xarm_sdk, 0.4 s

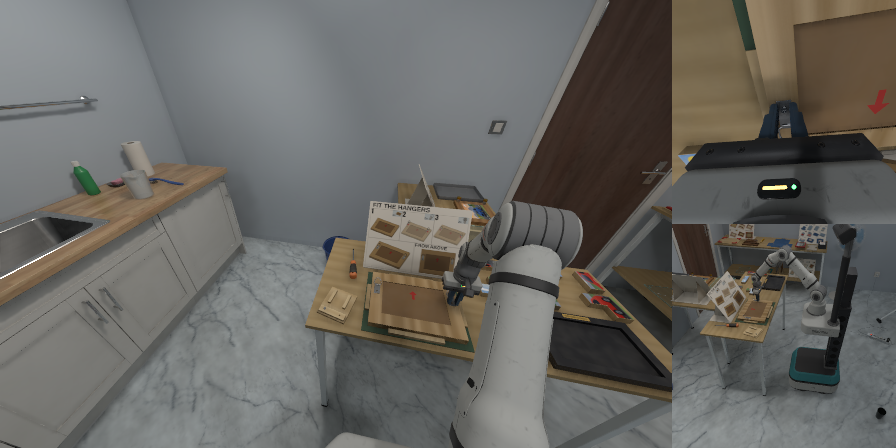R 608 -164 841, 1 -1 -100, 7 100 -1, 15. Base. Camera 11 166 1531, 82 15 -55, 18 -98 0
arm.set_servo_cartesian([608.3, -163.6, 841.4, -179.6, 0.3, 175.9])
arm.set_gripper_position(115)
base.move(0.0, 0.0, 0.0)

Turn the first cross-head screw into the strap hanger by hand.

arm.set_servo_cartesian([608.2, -163.6, 840.6, -179.6, 0.3, 198.0])
base.move(-0.2, 0.0, 0.0)
